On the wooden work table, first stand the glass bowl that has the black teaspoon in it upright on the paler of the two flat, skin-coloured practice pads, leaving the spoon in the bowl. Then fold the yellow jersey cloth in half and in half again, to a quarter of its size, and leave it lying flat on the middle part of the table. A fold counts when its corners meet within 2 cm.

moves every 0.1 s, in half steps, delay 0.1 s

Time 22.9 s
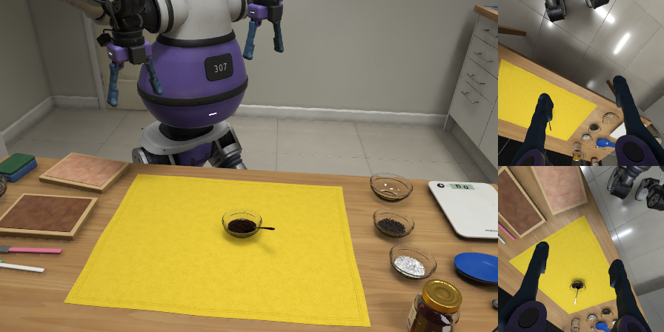C532 R437592472500600500575500566100e365527504 L513579522500600500575500566100e556532589

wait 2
R496502494498498500500
R489504487498494498500
R484506479496492496500e481514507
R478508472494488494500e479516508
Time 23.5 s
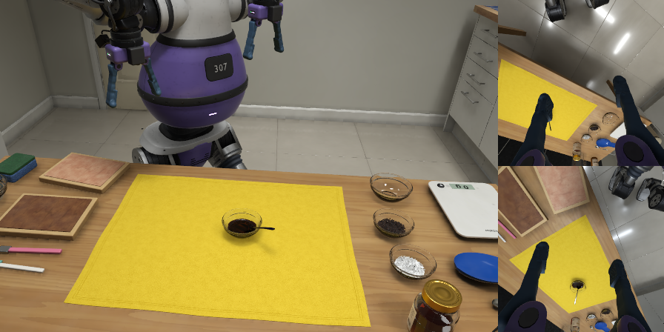C532 R436593470501600499574500568100e363529504 L513579522500600500575500566100e556532589

R472512468492484493500e473524510
R469518461490480495500e471532508
R467524457488474495500e469540508
R467530455489470493500e469548508
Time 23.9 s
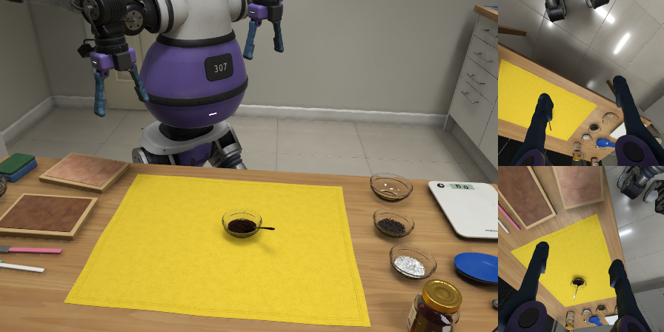C532 R430596463506600494565500576100e358534506 L513579522500600500575500566100e556532589

R469538457486466495500e471556506
R475546458484462497500e476558504
R485552459484456499500e484562499
R495558459482450501500e491574493
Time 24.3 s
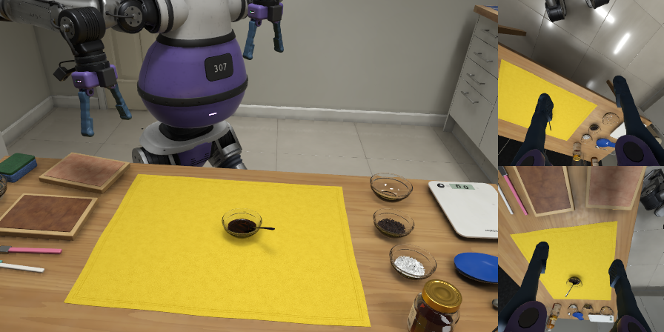C532 R424605452514598486539507592100e351550507 L513579522500600500575500566100e556532589

R511562463482444501500e499574488
R529562466480438504500
R544564471475434508500e522572476
R560558473473430510500e530560472
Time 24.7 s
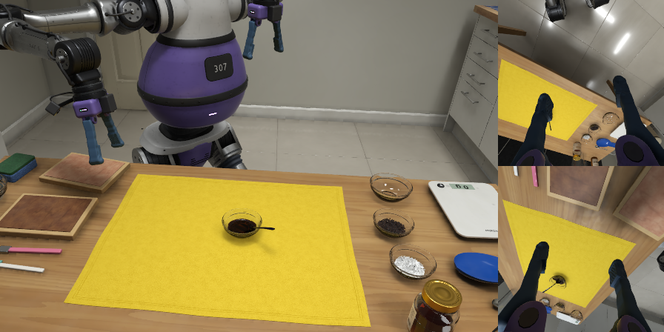C532 R426617445519596481502519598100e352563504 L513579522500600500575500566100e556532589

R576548476471426512500e543552467
R590540477469422514500e551546464
R596532481467422517500e559538463
R600518484464424519500e563528463
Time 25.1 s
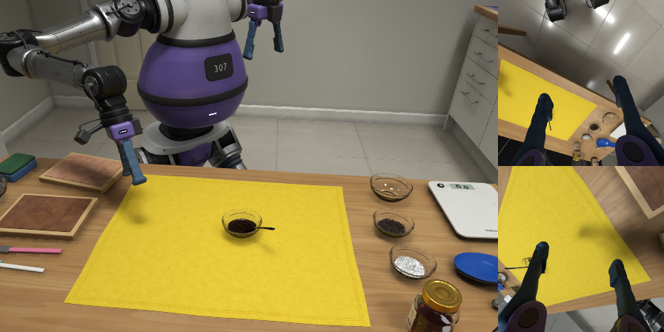C532 R443629439525593473448536577100e361575497 L513579522500600500575500566100e556532589

R603508488462424521500e567518463
R601498490460428523500e567506465
R597488492460432523500e561498471
R591482493460436523500e560490473
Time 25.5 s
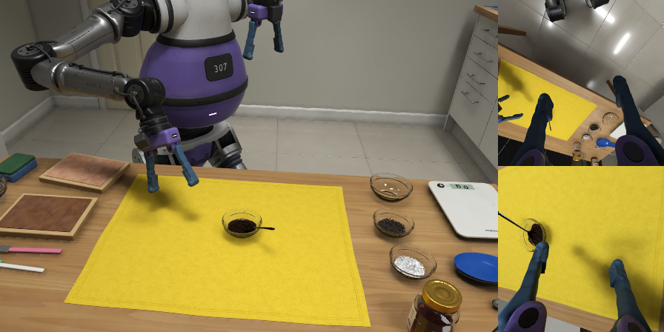C532 R465631436528588462411539523100e376580489 L513579522500600500575500566100e556532589

R583478495460442523500e556486476
R573474496464450523500e548484482
R562474497468456522500e543484485
R552476498473464518500e535482489
